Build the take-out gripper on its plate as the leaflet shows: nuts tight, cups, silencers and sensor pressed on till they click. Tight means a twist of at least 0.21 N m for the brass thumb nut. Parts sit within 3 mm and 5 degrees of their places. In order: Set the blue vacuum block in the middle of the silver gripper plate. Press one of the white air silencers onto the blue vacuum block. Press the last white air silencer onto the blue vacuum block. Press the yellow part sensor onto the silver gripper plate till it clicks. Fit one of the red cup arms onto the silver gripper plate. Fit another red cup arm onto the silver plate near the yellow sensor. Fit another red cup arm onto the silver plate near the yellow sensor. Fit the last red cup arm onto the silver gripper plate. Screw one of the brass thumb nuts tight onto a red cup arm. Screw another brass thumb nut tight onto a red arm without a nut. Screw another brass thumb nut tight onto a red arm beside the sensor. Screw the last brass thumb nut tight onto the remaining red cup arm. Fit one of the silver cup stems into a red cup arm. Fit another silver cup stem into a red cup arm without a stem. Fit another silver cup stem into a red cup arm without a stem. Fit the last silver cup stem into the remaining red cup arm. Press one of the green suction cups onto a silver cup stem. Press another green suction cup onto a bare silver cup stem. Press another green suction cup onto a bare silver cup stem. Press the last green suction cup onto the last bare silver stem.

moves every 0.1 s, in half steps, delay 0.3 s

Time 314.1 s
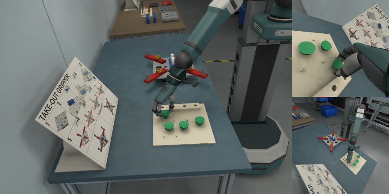C537 R508652422500600500413500451034t515520625i524570626m506569626e593548475

Rm499492498
hold
R500494500
R499470502
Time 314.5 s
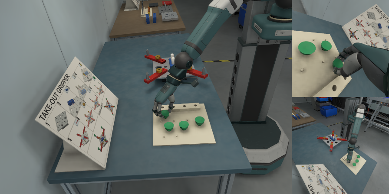C537 R508652422500600500413500451029t515525624i523569625m507569625e593548475

R497444508t501515497i499492499m500493498
R491434533500506500500
R483440562500510500500
R475452580500514500500
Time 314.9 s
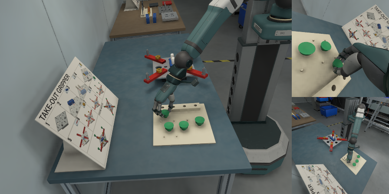C537 R508649422500600500413500451026t515526624i524567625m506567625e594546476

R472460588500516500500
R473464590500516500500
R473462592500516500500
R471462592499516502500
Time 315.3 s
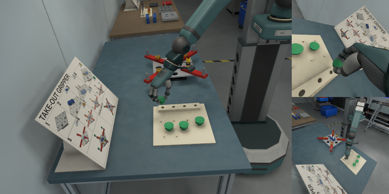C537 R504637433499600499410499456025t516527624i523567626m506567625e595535482

R471464592499516502500
R473464592500516500500
R472462594500516500500
R472462594500516500500
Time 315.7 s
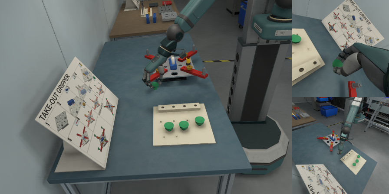C537 R499629451499600498406498467025t516527624i523567626m506567625e594528490

R474468588499516502500
R479496567499512502500
R488522542500508500500
R493524521
